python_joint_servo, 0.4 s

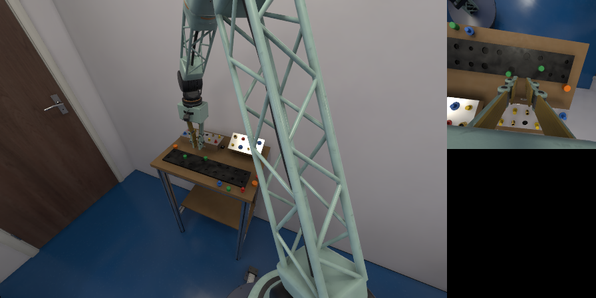R joints -5 32 105 0 42 49, 770 59 983, 1 0 -100, 71 71 1, 24. Torso joints 82. Base. Head -21 39. Camera 60 179 1523, 72 -28 -63, -36 -93 0
arm.servo_j([-0.079, 0.564, 1.831, 0.001, 0.732, 0.863])
arm.gripper.move(0.024)
torso.move(0.082)
base.move(0.000, 0.000, 0.000)
head.move(-0.367, 0.682)

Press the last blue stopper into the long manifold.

arm.servo_j([-0.068, 0.488, 1.993, 0.001, 0.664, 0.853])
head.move(-0.365, 0.683)
